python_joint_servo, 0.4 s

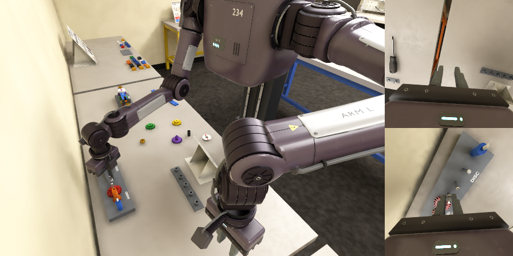R joints 20 -4 -10 67 4 -87 69, 549 -139 60, 0 -1 -100, -89 -46 0, 15. L joints 87 69 -102 105 -75 -5 125, 430 344 211, 0 0 -100, 0 -100 0, 28. Torso joints 881. Base. Camera 630 475 699, -49 -63 -60, -79 61 0
right.servo_j([0.353, -0.066, -0.180, 1.166, 0.076, -1.521, 1.209])
right.gripper.move(0.015)
left.servo_j([1.511, 1.202, -1.784, 1.833, -1.311, -0.093, 2.189])
left.gripper.move(0.028)
torso.move(0.881)
base.move(0.000, 0.000, 0.000)

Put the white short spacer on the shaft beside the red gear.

right.servo_j([0.357, -0.068, -0.177, 1.131, 0.075, -1.490, 1.206])
right.gripper.move(0.000)
